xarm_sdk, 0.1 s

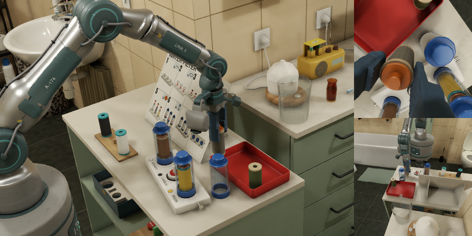R 622 191 964, -1 0 -100, -60 -80 1, 40. Base. Camera 394 -1164 1838, 7 86 -50, 99 -14 -10
arm.set_servo_cartesian([621.6, 190.8, 963.8, 179.5, 0.6, -37.1])
arm.set_gripper_position(379)
base.move(0.0, 0.0, 0.0)

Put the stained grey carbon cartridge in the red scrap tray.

arm.set_servo_cartesian([667.5, 185.3, 939.8, 180.0, 0.1, -38.0])
arm.set_gripper_position(8)
